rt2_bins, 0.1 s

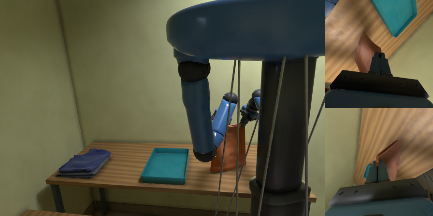R 452 -218 295, 46 14 -88, -85 -22 -48, 7. L 400 -23 307, 47 11 -88, 85 23 48, 5. Base. Camera -632 461 746, 95 -16 -25, -18 -98 -7

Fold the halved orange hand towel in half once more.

0 128 128 129 129 127 127 253 129 129 130 129 127 127 255 128 128 128
